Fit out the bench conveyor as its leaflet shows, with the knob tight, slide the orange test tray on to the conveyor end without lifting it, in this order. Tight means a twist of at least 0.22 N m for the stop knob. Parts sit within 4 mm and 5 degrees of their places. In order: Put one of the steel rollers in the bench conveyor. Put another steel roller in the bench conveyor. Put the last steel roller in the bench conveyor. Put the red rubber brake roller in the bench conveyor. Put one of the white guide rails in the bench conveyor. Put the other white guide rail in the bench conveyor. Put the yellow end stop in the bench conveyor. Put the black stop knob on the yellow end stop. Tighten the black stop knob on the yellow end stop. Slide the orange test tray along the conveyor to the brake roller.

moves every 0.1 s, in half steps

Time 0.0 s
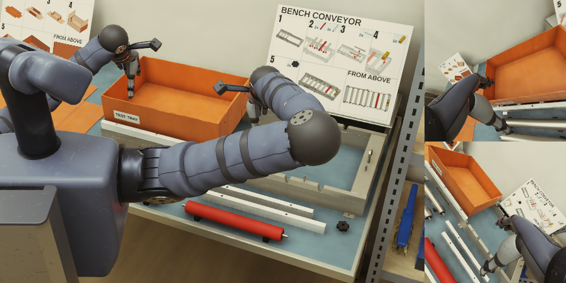C538 R521713537500600500502500600096t515488623i521606624m504606625r487607622l472604602e538646437 L438714590500600500498500400096t515512623i521394624m504394625r487393622l472396602e373708541

hold
R500496500 L500496500
R500484500e500484500 L500484500e500484500
R500466500e500466500 L500466500e500468500
R498454499e498458499 L498452499e500456500
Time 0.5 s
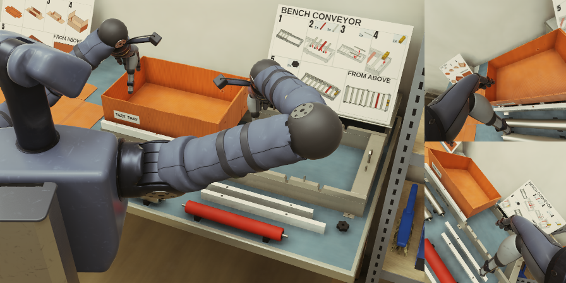C538 R522708537500600500502500600096t515488623i521606624m504606625r487607622l472604602e538642437 L438709590500600500498500400096t515512623i521394624m504394625r487393622l472396602e373704541

R498448499e500460497 L498450499e502454501
R500454500e501460498 L498454499e500456500
R500458500e500458500 L500458500e500458500
R500460500e500458500 L500460500e500460500
R500460500e500458500 L500460500e500460500
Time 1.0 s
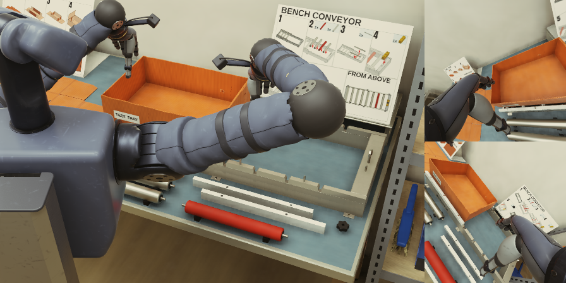C538 R522696537500600500502500600096t515488623i521606624m504606625r487607622l472604602e538631436 L438697590500600500498500400096t515512623i521394624m504394625r487393622l472396602e373692542

R498458499e500458500 L500458500e500458500
R498460499e500458500 L500462500e500460500
R500470500e502460504 L500470500e497466498
R500486500 L500486500
hold
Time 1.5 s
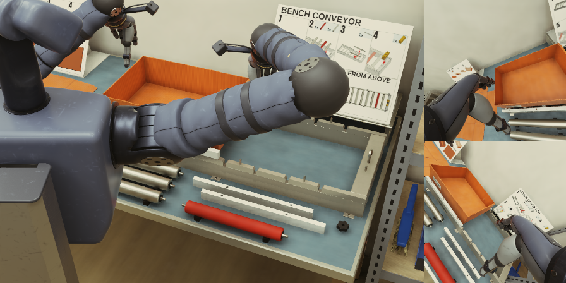C538 R521689537500600500502500600096t515488623i521606624m504606625r487607622l472604602e538621437 L438689590500600500498500400096t515512623i521394624m504394625r487393622l472396602e373682541

hold
hold
L498498499
hold
B506500500
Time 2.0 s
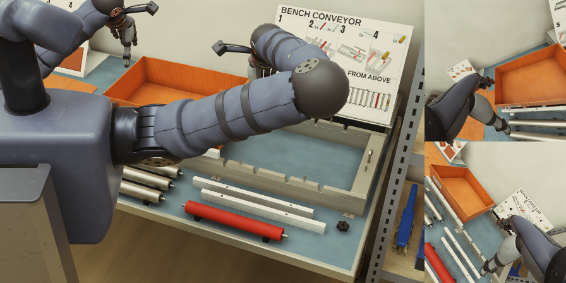C538 R521688537500600500502500600096t515488623i521606624m504606625r487607622l472604602e538621437 L438689590500600500498500400096t515512623i521394624m504394625r487393622l472396602e373683541

B518500500
B532500500
B544500500
B553500500
B558500500
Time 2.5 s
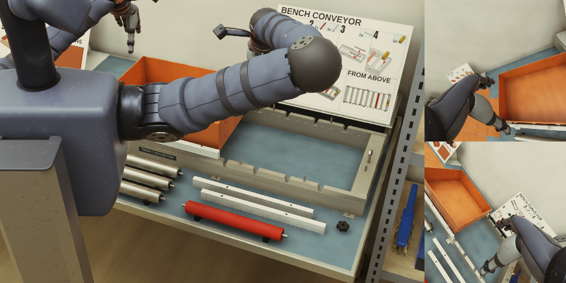C538 R522689559500600500502500600096t515488623i521606624m504606625r487607622l472604602e539621455 L439689613500600500498500400096t515512623i521394624m504394625r487393622l472396602e373683560

B559500500
B555500500
B547500500
B535500500
B521500500
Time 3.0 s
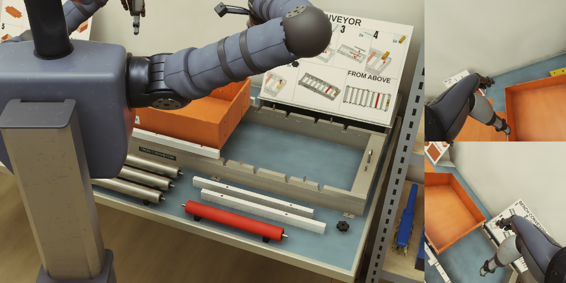C538 R523689586500600499502501600096t515488623i521606624m504606625r487607622l472604602e539621483 L439690639500600499498499400096t515512623i521394624m504394625r487393622l472396602e374683587

hold
hold
hold
hold
hold
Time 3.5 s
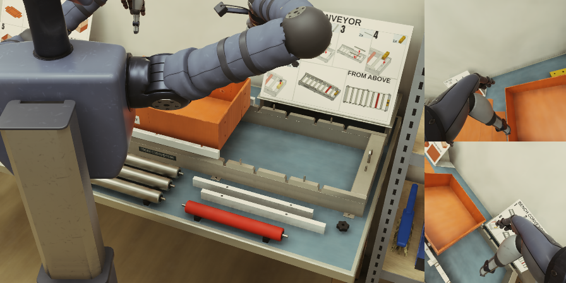C538 R523688584500600500502500600096t515488623i521606624m504606625r487607622l472604602e539621484 L439689638500600500498500400096t515512623i521394624m504394625r487393622l472396602e374683589

hold
hold
hold
hold
hold
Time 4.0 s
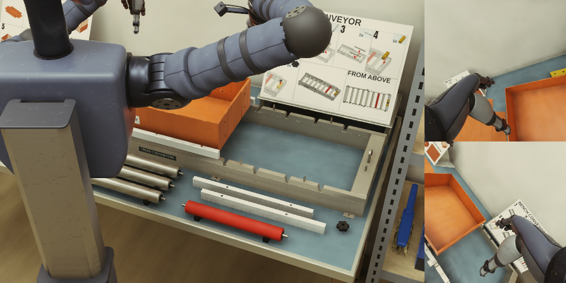C538 R522688584500600500502500600096t515488623i521606624m504606625r487607622l472604602e539621484 L439689638500600500498500400096t515512623i521394624m504394625r487393622l472396602e374683589

hold
hold
hold
hold
hold
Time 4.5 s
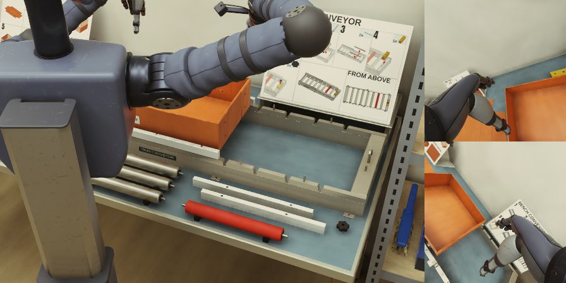C538 R523688585500600500502500600096t515488623i521606624m504606625r487607622l472604602e539621484 L439689638500600500498500400096t515512623i521394624m504394625r487393622l472396602e374683589

hold
hold
hold
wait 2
R497502498500496500500t500501500i500499500m500498500r500498500l500499501
R494504498500492500500t500510501i500490501m500490500r500490500l500493504
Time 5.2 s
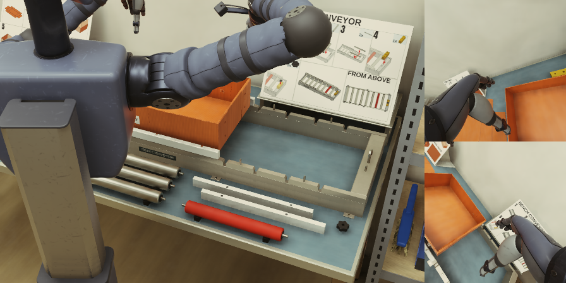C538 R522689585500600500501500600096t515488623i521605624m504606625r487606622l472604602e539621484 L439689638500600500498500400096t515512623i521394624m504394625r487393622l472396602e374683589

R490508497502488501500t500512501i500487501m500488500r500488500l500492504
R487512498502484501500t500515501i500487501m500488500r500488500l501492504
R482516494502478501500t500513500i500488500m500488500r500488500l501492503
R479520492502472501500t500512500i500489500m500488500r500488500l500492503
R476520492503468502500t500501500i500496500m500493500r500493500l500493502
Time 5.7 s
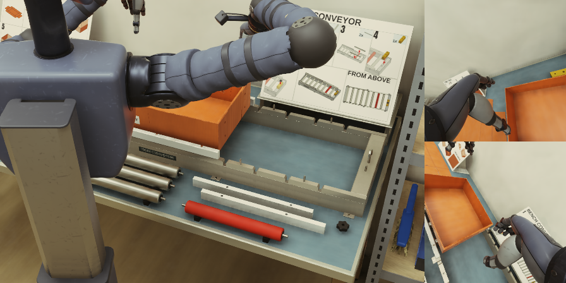C538 R518692583499600501483499598062t515509624i521585626m504586625r488586622l473591608e542627483 L439689638500600500498500400096t515512623i521394624m504394625r487393622l472396602e374683589

R476522492502468504500t500512500i500496500r500495500l500492501
R476522492500468503500t500502500i500497500m500497500r500497500l500497500
R475522494502468501500t500503500i500496500m500496500r500497500l500496500
R475522494503468502500t501509498i500494499m500495499r500498500
R473522492503466502500t502526495i500486498m500492499
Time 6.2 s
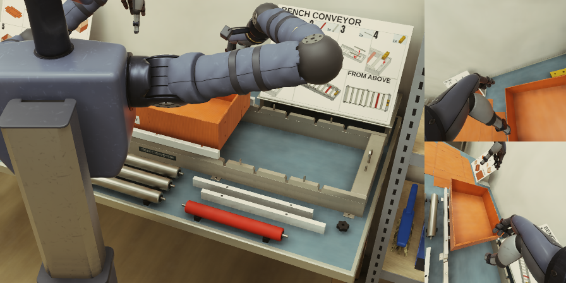C538 R511699581496600503454496589049t515516624i521579625m504580625r488581622l472583609e546637484 L439689638500600500498500400096t515512623i521394624m504394625r487393622l472396602e374683589

R476522492503466502500t500499500i500501500m500499500
R476522492500468503500m500502501
R476524492500468503500
R475524494502468501500i500502500
R475522494503468502500
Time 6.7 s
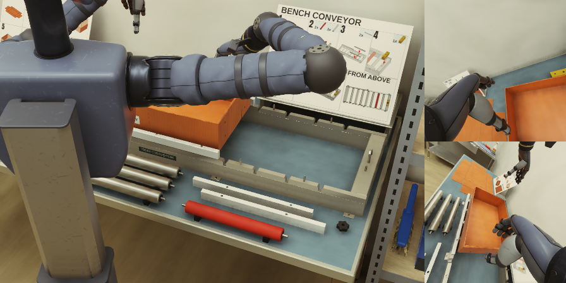C538 R505705579493600503429493570049t515515624i521579625m504579626r488580622l472582610e550644489 L439689638500600500498500400096t515512623i521394624m504394625r487393622l472396602e374683589

R476522492503466502500
R474522491500466503500
R473522492500468503500
R475522494503468502500
R476522492503468502500
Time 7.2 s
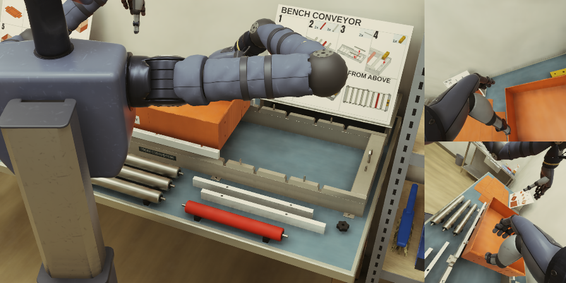C538 R498711577490599503411490544049t515515624i521579625m504579626r488580622l472582610e552651496 L439689638500600500498500400096t515512623i521394624m504394625r487393622l472396602e374683589

R476522492502468501500
R475524494502468501500
R475524494502468501500
R475522494500468503500
R473522492503468502500
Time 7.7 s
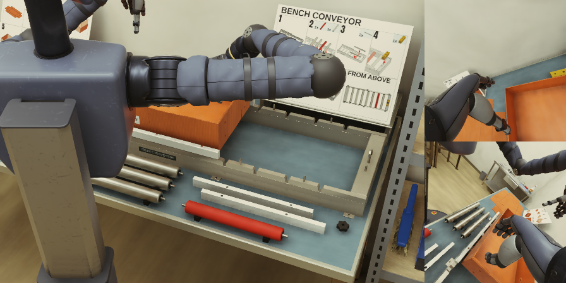C538 R491717575487599501402487514049t515515624i521579625m504579626r488580622l472582610e554658505 L439689638500600500498500400096t515512623i521394624m504394625r487393622l472396602e374683589

R469524492504466501500
R461524488502466497500
R454522488502468497500
R447522487504468495500
R444522485503468492500
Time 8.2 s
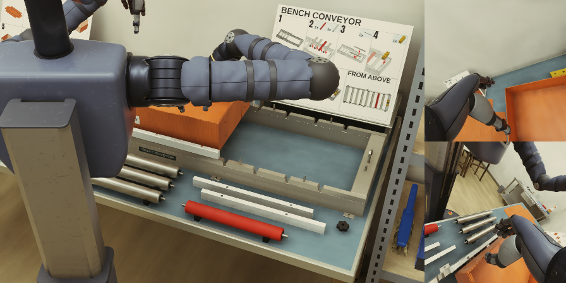C538 R480724572489599500402489482049t515515624i521579625m504579626r488580622l472582610e553668517 L439689638500600500498500400096t515512623i521394624m504394625r487393622l472396602e374683589

R442522484504470491500
R442522484506470492500
R440520483505468494500
R442522481503468492500
R443524482506468492500
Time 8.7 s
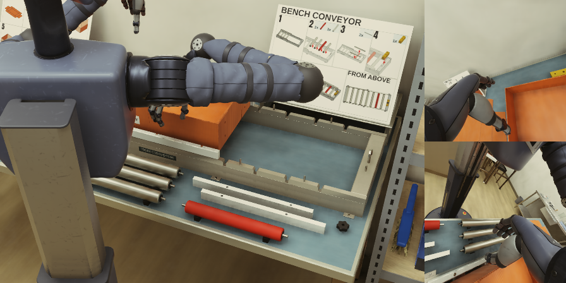C538 R464730568497600502411498454049t515515624i521579625m504579626r488580622l472582610e548680534 L439689638500600500498500400096t515512623i521394624m504394625r487393622l472396602e374683589

R442524484506468492500
R442524484503468492500e455536569
R442524484503470492500
R442524484505470494500
R443524482505468494500
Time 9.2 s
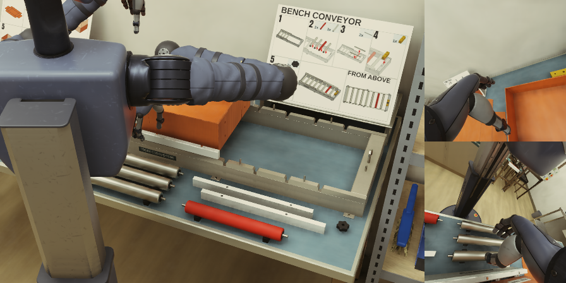C538 R448737563503600507429507430049t515515624i521579625m504579626r488580622l472582610e535691552 L439689638500600500498500400096t515512623i521394624m504394625r487393622l472396602e374683589

R445522483505468494500
R443526482506470492500
R442536477509472492500
R443548472512474491500
R450558470514480491500
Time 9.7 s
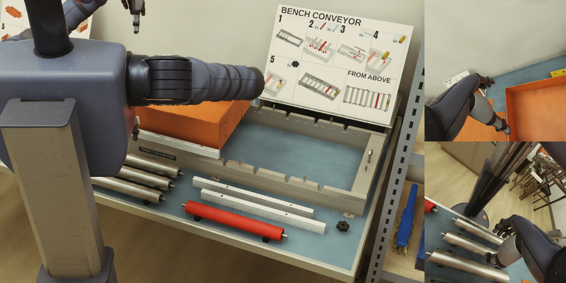C538 R433747558508598515452517414049t515515624i521579625m504579626r488580622l472582610e515701566 L439689638500600500498500400096t515512623i521394624m504394625r487393622l472396602e374683589

R460560467516488492500
R469552472515492494500
R475542476511494496500
R485528484507496498500
R490518490504498498500
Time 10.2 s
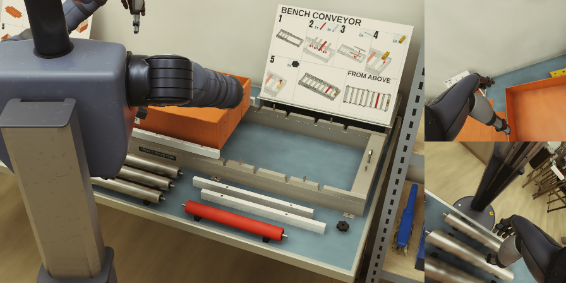C538 R425760552513595527461530413049t515515624i521579625m504579626r488580622l472582610e503709568 L439689638500600500498500400096t515512623i521394624m504394625r487393622l472396602e374683589

R494508495503498500500
hold
hold
hold
hold
R500502500
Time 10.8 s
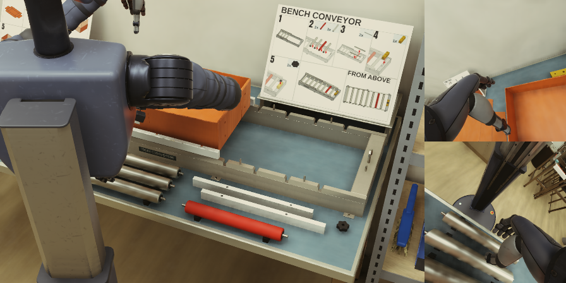C538 R425761551512595529462531413049t515515624i521579625m504579626r488580622l472582610e502710568 L439689638500600500498500400096t515512623i521394624m504394625r487393622l472396602e374683589

R500508500
R501510498
R501510498
R500512500
R500512500
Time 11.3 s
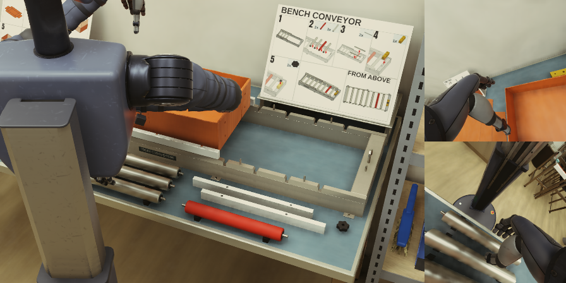C538 R425764551513595529462531413049t515515624i521579625m504579626r488580622l472582610e503710567 L439689638500600500498500400096t515512623i521394624m504394625r487393622l472396602e374683589

R500510500
R500510500
R500512500
R501512498
R501510498
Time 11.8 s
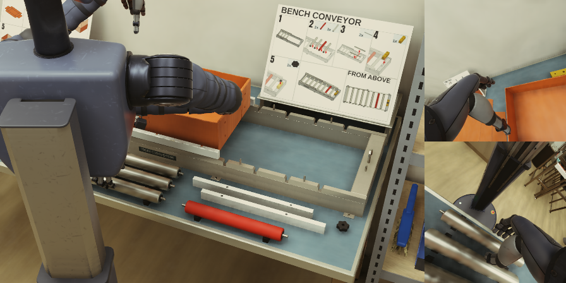C538 R425767551513595529462531413049t515515624i521579625m504579626r488580622l472582610e503711566 L439689638500600500498500400096t515512623i521394624m504394625r487393622l472396602e374683589

R500510500
R500512500
R500512500
R500512500
R501510498
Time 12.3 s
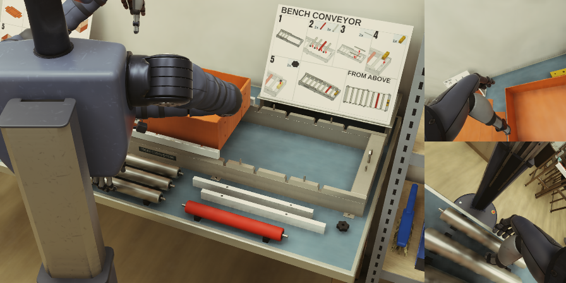C538 R425770551513595529462531413049t515515624i521579625m504579626r488580622l472582610e503712565 L439689638500600500498500400096t515512623i521394624m504394625r487393622l472396602e374683589

R500510497
R498510499
R500510500
R500512500
R500512500
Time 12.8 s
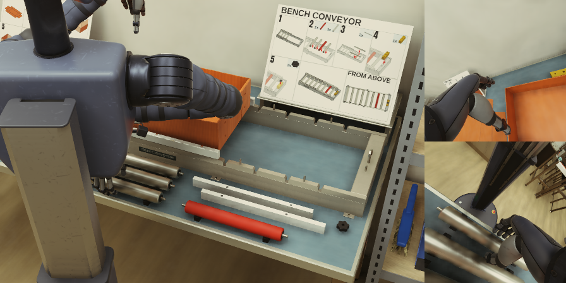C538 R425773551513595529462531413049t515515624i521579625m504579626r488580622l472582610e503713564 L439689638500600500498500400096t515512623i521394624m504394625r487393622l472396602e374683589

R500512500
R500510500
R500508497
R500506497
hold
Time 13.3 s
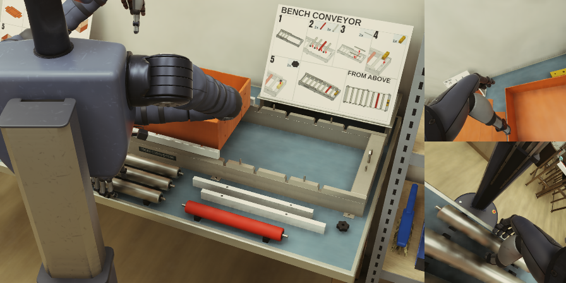C538 R425775551512595529462531413049t515515624i521579625m504579626r488580622l472582610e503714563 L439689638500600500498500400096t515512623i521394624m504394625r487393622l472396602e374683589

hold
R500500500
hold
Rt500505500i500495500m500495500r500495500l500496500
hold
Rt500505500i500495500m500494500r500495500
Rt500504500i500495500m500494500r500495500l500496500
Rt500504500i500495500m500494500r500495500
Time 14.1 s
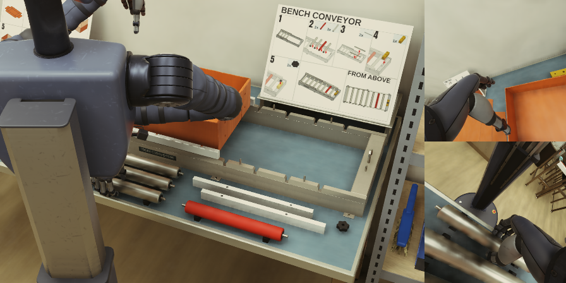C538 R425775551512595529462531413037t515520624i521573625m504572626r488574622l472578610e503714563 L439689638500600500498500400096t515512623i521394624m504394625r487393622l472396602e374683589

Rt500504500i500495500m500494500r500495500l500497500
Rt500499500i500495500m500500499r500495500l500496500
Rt500508498i500496499m500497498r500494500l500491500
Rt502526492i500488496m500492497r500496499
Rt504541483i499480493m500488496r500494498
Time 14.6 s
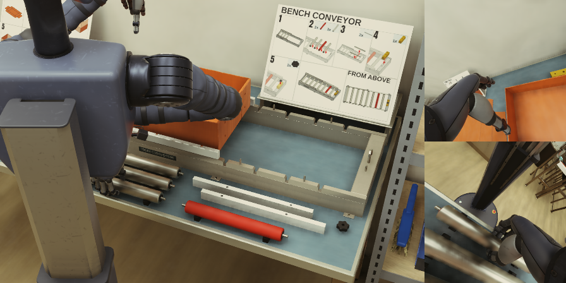C538 R425776551512595529462531413031t515523624i521569625m504569625r487569622l472568610e503714563 L439689638500600500498500400096t515512623i521394624m504394625r487393622l472396602e374683589

Rt505544481i499478492m500487496r501493498
Ri499477492m501486496
Rl500499500
Rm501486495
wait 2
Re500510493
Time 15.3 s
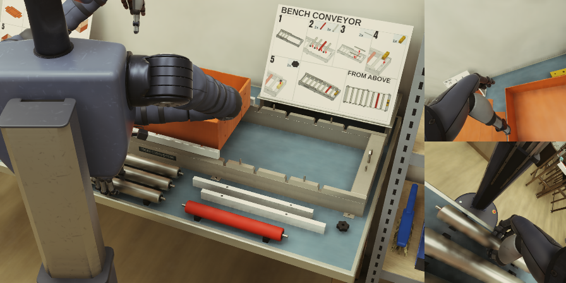C538 R425775551512595529462531413029t515524624i521569625m504569625r488569622l472565610e503714563 L439689638500600500498500400096t515512623i521394624m504394625r487393622l472396602e374683589

Re502532471
Re502546451
Re496550442
Re493548440
Re489546439
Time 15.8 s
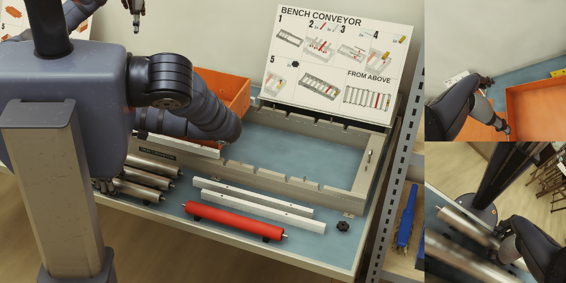C538 R425775551512595528462531413029t515524624i521569625m504569625r488569622l472565610e502725551 L439689638500600500498500400096t515512623i521394624m504394625r487393622l472396602e374683589

Re484544438
Re480540437
Re477536440
R499494502
R500486503499500502500
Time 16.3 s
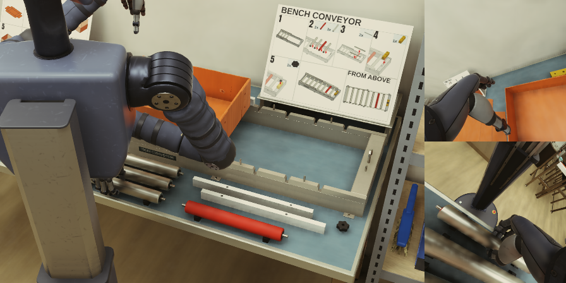C538 R425775551512595528462531413029t516524624i521569625m504569625r488569622l472565610e498735537 L439689638500600500498500400096t515512623i521394624m504394625r487393622l472396602e374683589

R499474504496500502500
R500464503496502502500e504486528
R500448503496502502500e511472548
R503438502493500502500i500476491r500493498e515464556
R508430506489500504500
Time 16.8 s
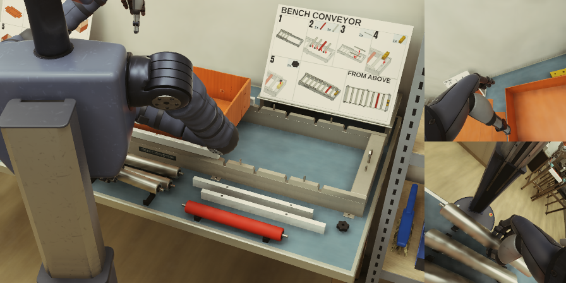C538 R426762552510597523461525411029t517524624i522569625m504569625r488568622l472565610e500729546 L439689638500600500498500400096t515512623i521394624m504394625r487393622l472396602e374683589

R517424510488504506500
R536428512487508508500
R556440515486514509500
R570450517486518509500t501542481i498476492
R574456518486518509500
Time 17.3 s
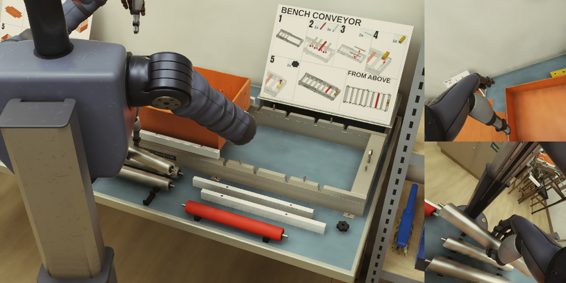C538 R439745556503599510449510414029t517524624i521569625m504569625r488567622l472565610e512723547 L439689638500600500498500400096t515512623i521394624m504394625r487393622l472396602e374683589

R574458518484518511500
R573458520484518511500
R573458520486518509500
R574458518486518509500
R574460518486518509500
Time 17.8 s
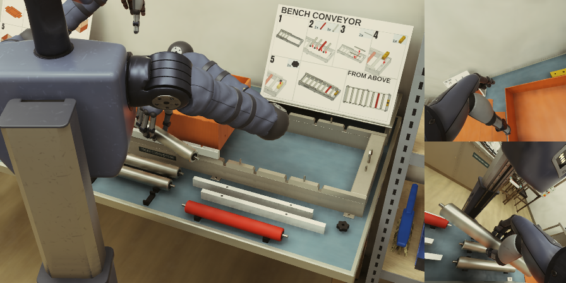C538 R459734560493600496435492424029t517524624i521569625m504568625r487567622l472565610e531711537 L439689638500600500498500400096t515512623i521394624m504394625r487393622l472396602e374683589

R574460518486520509500
R576462519486522509500
R577466521487522510500
R570476520491526508500
R563488520495530506500
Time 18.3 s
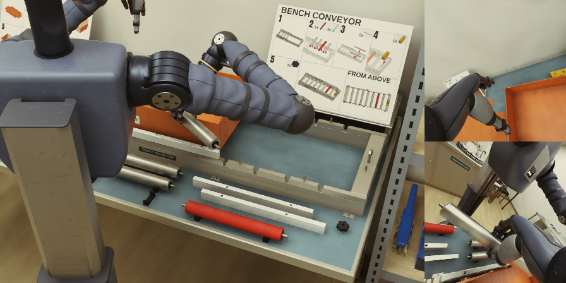C538 R478726566481598488421478442029t517524624i521569625m504568625r487567622l472565610e544697525 L439689638500600500498500400096t515512623i521394624m504394625r487393622l472396602e374683589

R560494520498532506500t500542481m500487496r501493498
R558496519500532507500
R557498518500532507500
R554500518498532506500
R550500517499530504500
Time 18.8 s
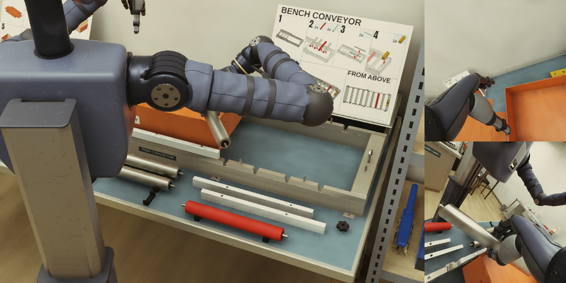C538 R494726571472596493409471469029t516524624i521569625m504568626r488567622l472565610e551682512 L439689638500600500498500400096t515512623i521394624m504394625r487393622l472396602e374683589

R545498514499528504500
R542498514499526504500e509446482
R541498516499524504500
R541498516499524504500
R545498517501528506500
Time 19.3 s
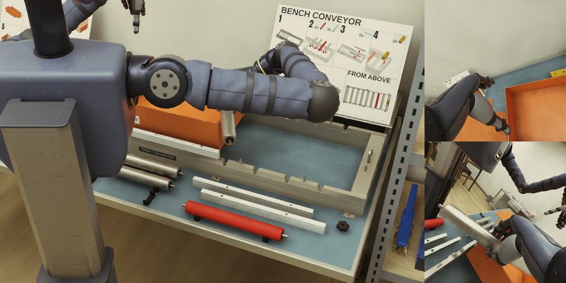C538 R505726576466594501406466492029t516524624i521569625m504568626r488567622l472565610e553675506 L439689638500600500498500400096t515512623i521394624m504394625r487393622l472396602e374683589

R554498518501530506500
R555498517498532506500
R554498518498532506500e492524477
R554498518498532506500
R553498520500532507500
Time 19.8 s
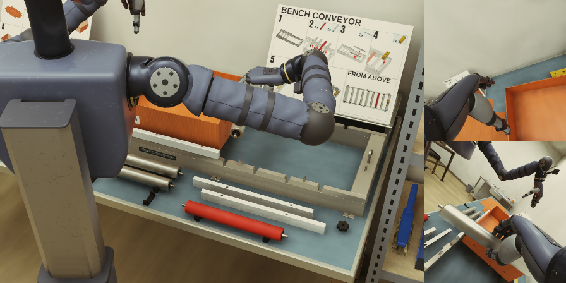C538 R521726581462592511411460521029t516524624i521569625m504568626r488567622l472565610e550684498 L439689638500600500498500400096t515512623i521394624m504394625r487393622l472396602e374683589

R549510522500530510500
R544526525502528514500
R528548529507518520500
R512566531510508523500
R496574532510502523500
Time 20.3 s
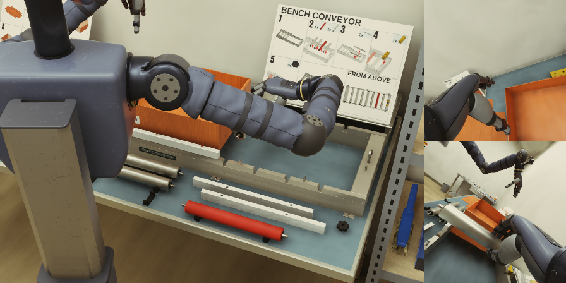C538 R528738589449583522424444534029t516524624i521568625m504568626r488567622l472565610e547694501 L439689638500600500498500400096t515512623i521394624m504394625r487393622l472396602e374683589

R486572532510500523500t500542480m501487495
R477564528508500516500
R470552520506500509500
R473538512504500505500
R478528509
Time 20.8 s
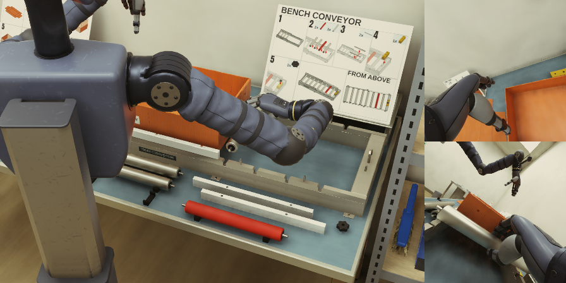C538 R521753596439575526432433530029t514524624i521568625m504568626r488568622l472565610e538710511 L439689638500600500498500400096t515512623i521394624m504394625r487393622l472396602e374683589

R482518507
R488514503502500501500
R493504502
hold
R500496500
hold
